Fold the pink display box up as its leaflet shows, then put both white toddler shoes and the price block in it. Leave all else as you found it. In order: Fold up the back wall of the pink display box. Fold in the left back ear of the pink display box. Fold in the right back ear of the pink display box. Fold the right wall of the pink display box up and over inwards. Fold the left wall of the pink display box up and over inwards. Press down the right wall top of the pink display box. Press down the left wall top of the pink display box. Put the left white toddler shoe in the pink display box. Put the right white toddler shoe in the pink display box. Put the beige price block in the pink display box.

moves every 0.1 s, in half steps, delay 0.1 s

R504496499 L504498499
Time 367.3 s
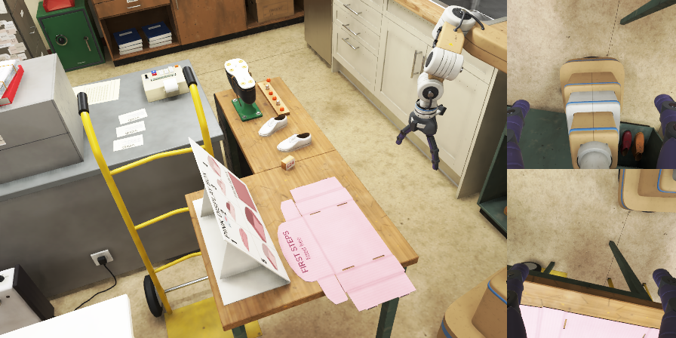C542 R601716498500600500550500414126t500426646i500574647e628637542 L648695399500600500449500586126t500575646i500426647e692622367

B501497499
B505490496
B510480492
B515470487
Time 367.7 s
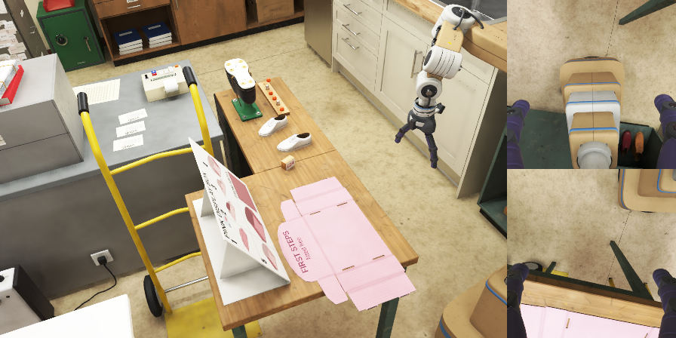C542 R598715502500600500549500413126t500426646i500574647e625637546 L644695402500600500450500587126t500575646i500426647e687622371

B520460484
B523453481
B526446478
B528441476
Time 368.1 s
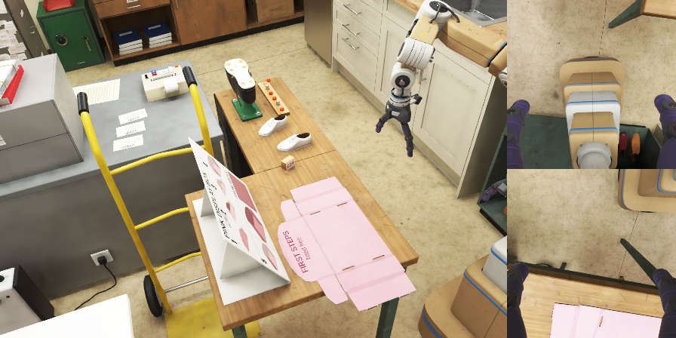C542 R583716521500600500544500410126t500426646i500574647e613637563 L624696419500600500455500589126t500575646i500426647e665622385

B529439475
B528440476
B528440476
B527444477
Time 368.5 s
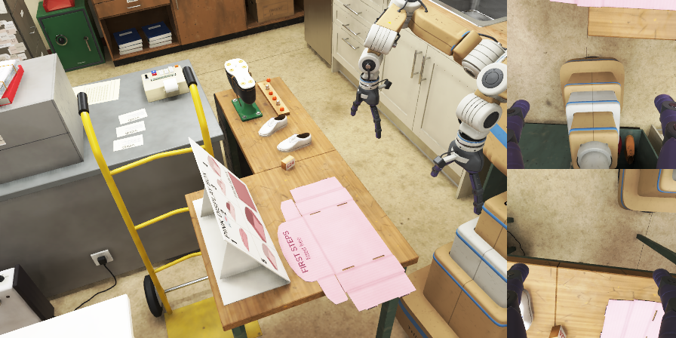C542 R566716548500600500538500407126t500426646i500574647e599637587 L599695443500600500462500592126t500575646i500426647e638622406

B525450479
R504496497 B521457483
B516466486
B512475490
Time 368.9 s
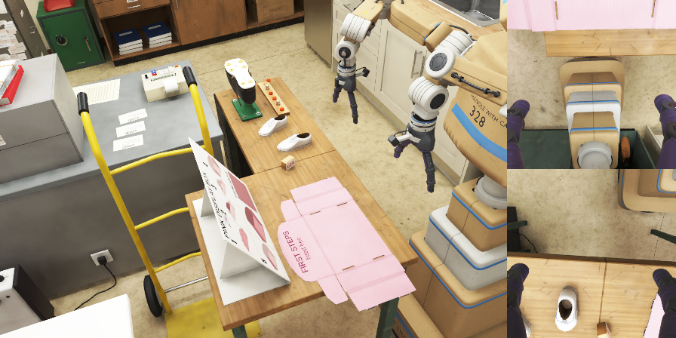C542 R554716568500600500533500406126t500426646i500574647e590637605 L582695461500600500467500594126t500575646i500426647e619622421

B508485494
hold
hold
hold
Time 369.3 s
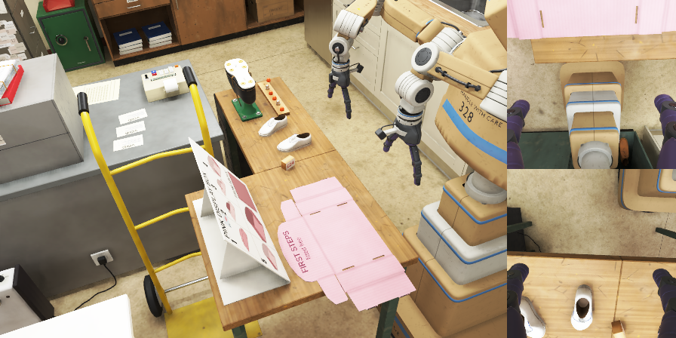C542 R552716571500600500532500405126t500426646i500574647e588636609 L579695465500600500468500595126t500575646i500426647e615622424

hold
hold
hold
hold
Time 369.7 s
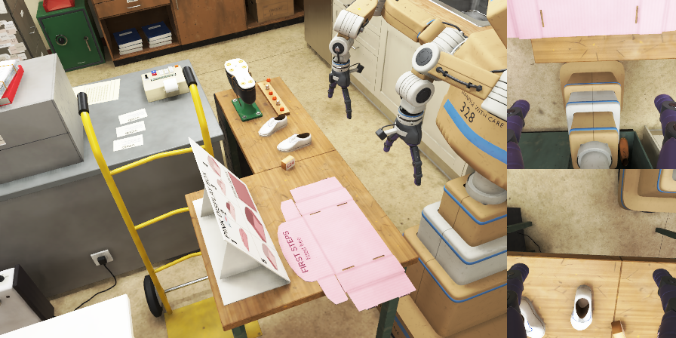C542 R552716572500600500532500405126t500426646i500574647e588637609 L578695465500600500468500595126t500575646i500426647e615622425

hold
R490502480499500504500t500509500i500491500 L492508479503474504500t500491500i500510500e499502482
R476510458497500507500t500512500i500488500 L478520461507448507500t500488500i500512500e500500457
R464516438498500511500t500511500i500489500 L467528447510432508500t500489500i500511500e505498444
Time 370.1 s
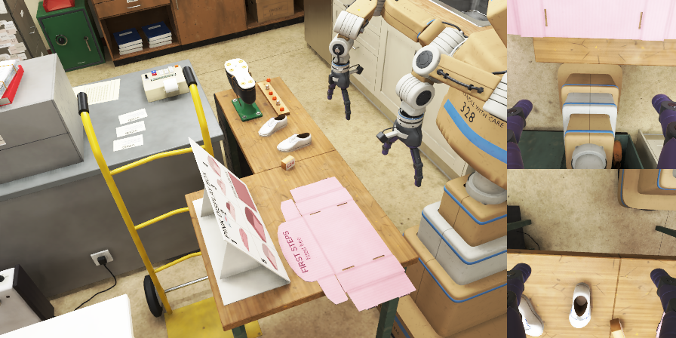C542 R550717568498600499532500405115t500434647i500565647e585636606 L576698461498600502451497587115t500566646i500435647e615622420

R455516427496500513500t500508499i500490499 L467528443512428510500t500492500i500511500e502504447
R452518420494500513500t500506500i500489500 L467530443512424510500t500494500i500511500e497520442
R450518418493500516500t500505500i500489500 L467530445514422508500t500495500i500511500e493532442
R447518417493500516500t500506500i500488500e454518444 L467530445516424507500t500494500i500511500
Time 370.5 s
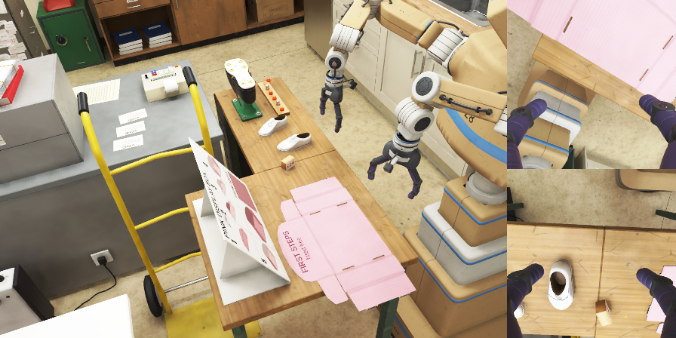C542 R539722551489599497532500405093t500443646i500552647e576634594 L568705450490599507413487548093t500557646i500448647e615625408

R447516417493500516500t500507500i500489500 L467528445516426507500t500493500i500511500
R447514415493500516500t500508500i500489500 L467530445517426505500t500492500i500511500
R447512415495500517500t500508500i500488500 L467530445519424504500t500492500i500511500
R447510415495500517500t500508500i500488500 L467530443521424504500t500492500i500505500
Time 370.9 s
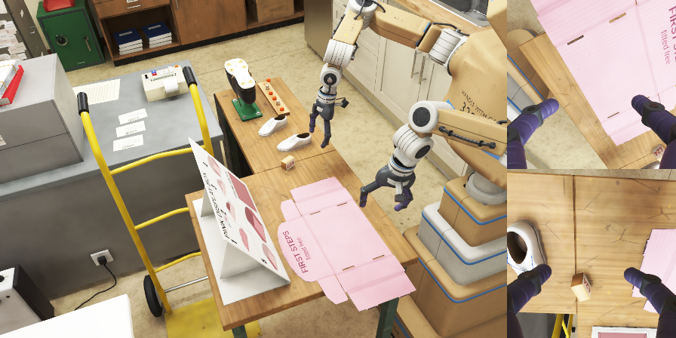C542 R526726533479598493532500405070t500452646i500539647e567637581 L560712438481597512402482492070t500548646i500461647e615634396

R447508417493500518500t500508500i500488500 L467530445523426504500t500492500i500504500
R447510415493500518500t500508500i500488500 L467530445525428501500t500492500
R447516415495500515500t500511500i500487500 L467530445527428501500t500501500i500502500
R447524417495500515500t500512500i500487500e484524418 L467530445527428501500t500494499i500513498
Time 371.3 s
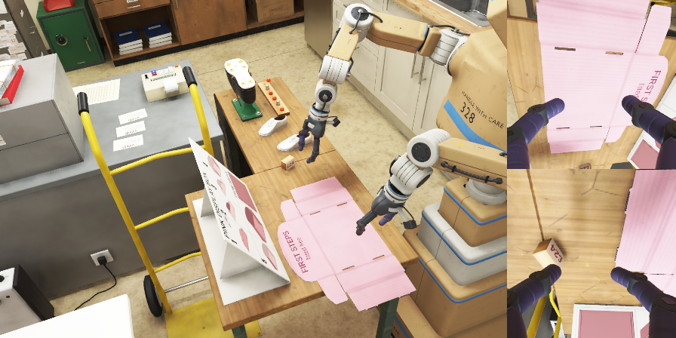C542 R514729516469595490532500405045t500463646i500524647e562641565 L552718427473595517420487441059t500540647i500464647e616643387

R450530420495500515500t500512500i500488500e486536419 L465530444529428501500t500496500i500501500
R456530431495500515500t500513500i500494500e490542429 L467530445530430498500t500491499i500509498
R462528440494502513500t500513500i500495500e495540434 L467530445532428498500t500499500i500495500
R469522455496500511500t500512500 L467530445534430497500
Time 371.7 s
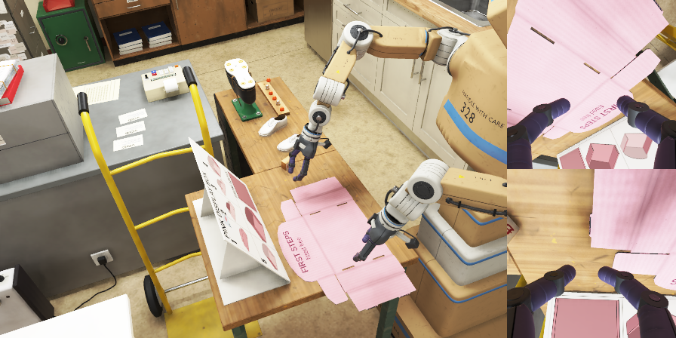C542 R504736500461591487531500405018t500480646i500514647e560648550 L544725415465591520462506408045t500533646i500471646e618653380

R477516464498500509500t500506497i500488495 L465530446536430497500i500494501
R488506482t500504500i500499500 L465528448536434497500
Ri500502500 L468528449536436495500
R502496502498500502500t500501501 L474524458532446496500
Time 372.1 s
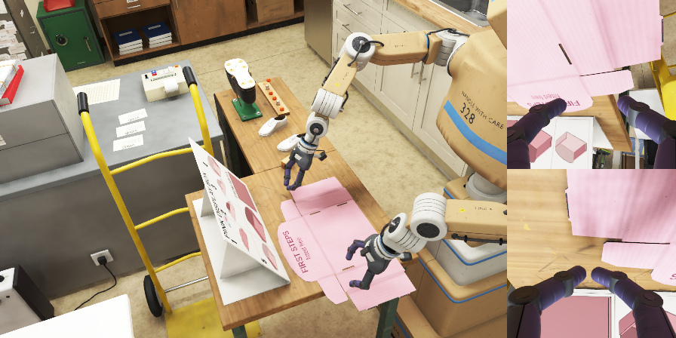C542 R501738495458590486531500405006t500487646i500510646e560651545 L535732403457587525510532406053t500535646i500466647e620662378

L480518469524458497500
R503498504 L490508482512476500500
hold
hold
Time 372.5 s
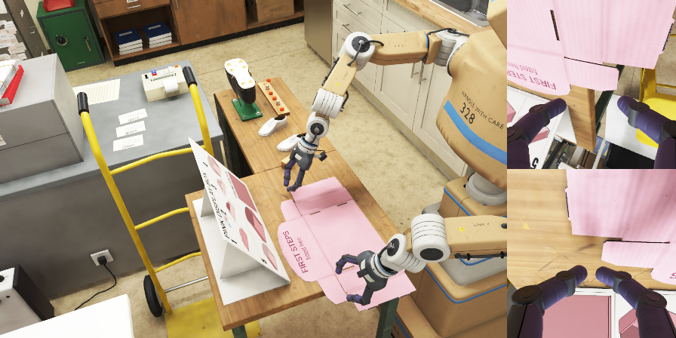C542 R501738495457589486531500405008t500487646i500512646e560651545 L532735399453584526529542414053t500535646i500466647e620666379

hold
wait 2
R502496502 L505496503
R503494504 L505494505
hold
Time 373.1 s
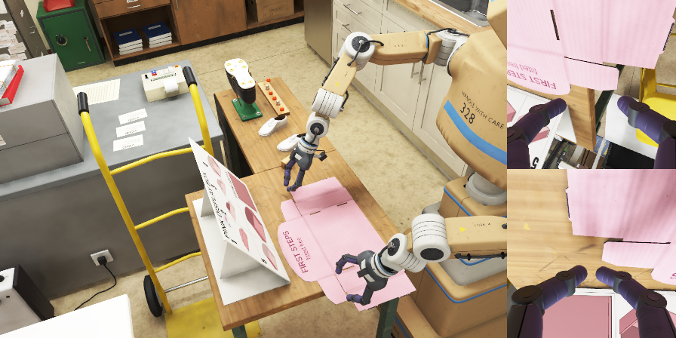C542 R501738496457589486531500405008t500487646i500512646e560651546 L532735399453584526528542414053t500535646i500466647e620666378

hold
hold
R504514501t500505500i500496500 L504514501
R504530501 L502532502
R502536502t500505500i500496500e498542492 L502542502
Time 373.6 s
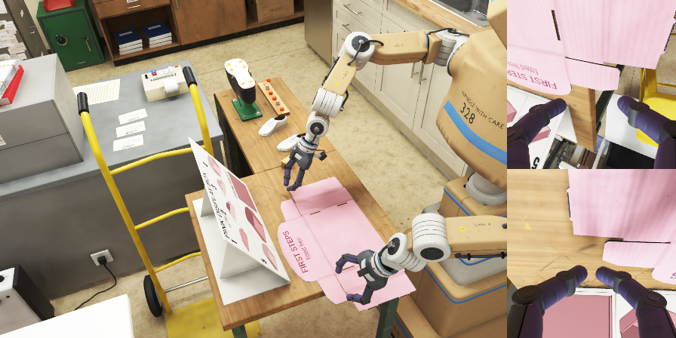C542 R501740496458589486531500405004t500490646i500511646e560653545 L532737399453584526529542414053t500535646i500466647e619668379

R503534504t500504500i500496500 L502540502
R503528504t500503500i500496500 L502534502
R502518502t500503498i500496498 L502522502
R504510501t500512494i500482491 L504512501
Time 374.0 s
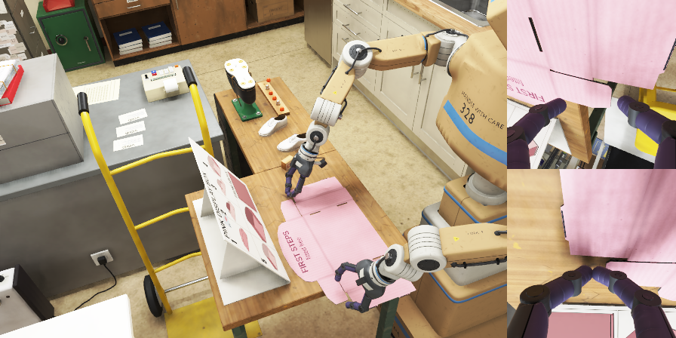C542 R501747496458589486531500405000t500494646i500508647e560659545 L532745399453584526528542414053t500535646i500466647e619672381

Rt500521488i500470481
Rt500527483i500462473
hold
R506500501 L507496503
R515498503 L515494505
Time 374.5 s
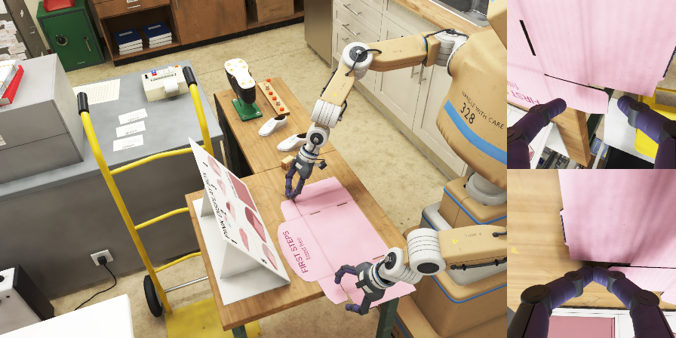C542 R501748496457589486531500405000t500496645i500506646e560659545 L532746399453584526528542414053t500535646i500466647e619673381

R524496508 L524492508
R528494509500500498500 L529492511
R531494510501500496500 L531494510
R533496512503500495500 L535498512502502498500e515496483
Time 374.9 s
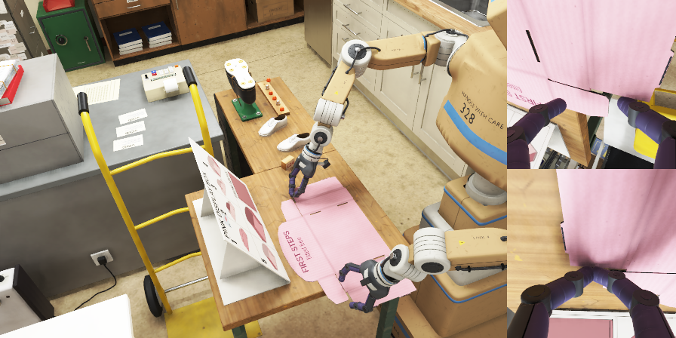C542 R505748497458590486531500405000t500496645i500506646e559657549 L536746401453584525528542414053t500535646i500466647e623673375

R537498511503500493500 L537498513
R541498514503500493500 L541496514501502496500
R544496516501500494500 L546496516501502496500
R546496518502500491500 L548496517503502495500
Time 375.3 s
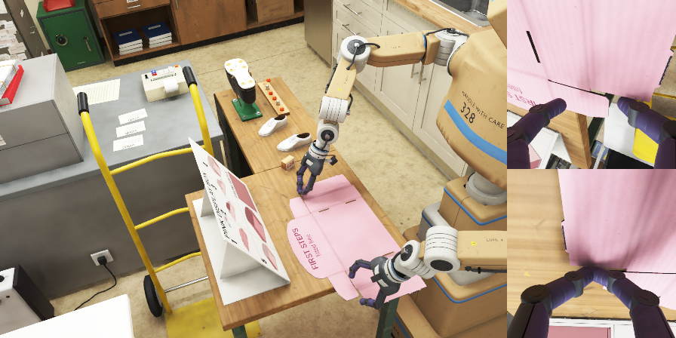C542 R513748500462591488531501405000t500496645i500506646e559656552 L544746403455585526529542414053t500535646i500466647e628673370

R548498517502500491500 L548498517503502495500
R548498515502500491500 L546498516501504496500
R544496516502500491500 L546498516501504496500
R541496514502500491500 L543496514
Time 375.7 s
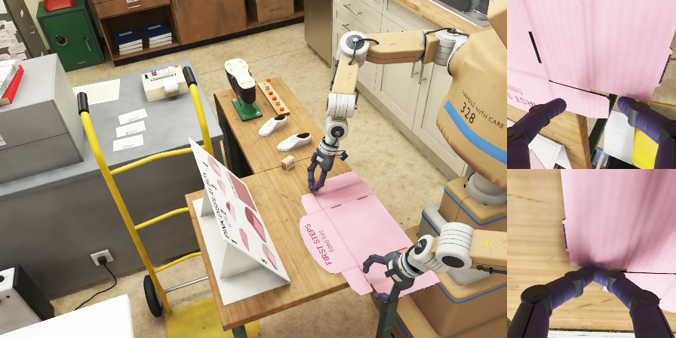C542 R523748503467594489531500405000t500496645i500506646e559654556 L554746406458586528528542414053t500535646i500466647e634673366

R537498513502500491500e500492500 L537496513502502498500
R533498512503500493500 L531498512501502496500
R524498510503500495500 L526498509
R515498505
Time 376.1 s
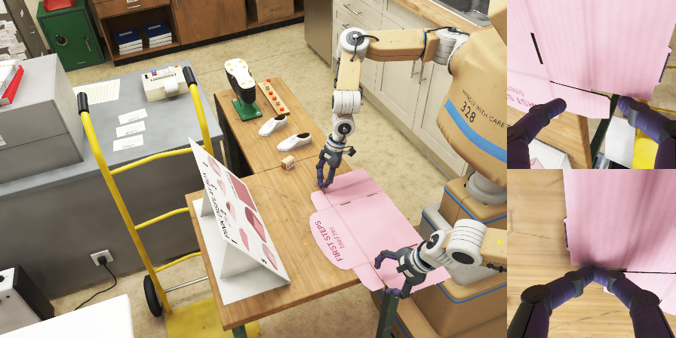C542 R530748505471595491531500405000t500496645i500506646e559653557 L561746409460587529528542414053t500535646i500466647e637673364

hold
hold
R500498502
hold
